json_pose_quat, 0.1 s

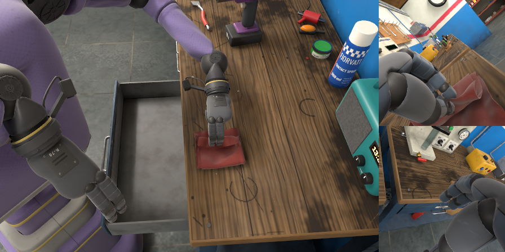R 406 80 1109, 0 0 -100, 100 0 0, 83, tips 17 -11 104, 26 92 107, 7 92 107. L 411 402 893, 38 -34 -86, -62 59 -51, 0, tips 16 -32 106, 26 -43 107, 7 -43 107. Camera 667 19 1585, -39 44 -81, 75 66 -1
{"right": {"position": [0.406, 0.080, 1.109], "rotation": [0.000, -0.707, -0.707, 0.002], "gripper": 0.083, "thumb": [0.017, -0.011, 0.104], "index": [0.026, 0.092, 0.107], "middle": [0.007, 0.092, 0.107]}, "left": {"position": [0.411, 0.402, 0.893], "rotation": [0.108, -0.382, 0.886, -0.241], "gripper": 0.000, "thumb": [0.016, -0.032, 0.106], "index": [0.026, -0.043, 0.107], "middle": [0.007, -0.043, 0.107]}}

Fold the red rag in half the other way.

{"right": {"rotation": [0.000, -0.707, -0.707, 0.001]}, "left": {"position": [0.410, 0.402, 0.891], "rotation": [0.107, -0.381, 0.886, -0.240], "thumb": [0.022, -0.067, 0.086], "index": [0.026, -0.020, 0.091], "middle": [0.007, -0.029, 0.100]}}
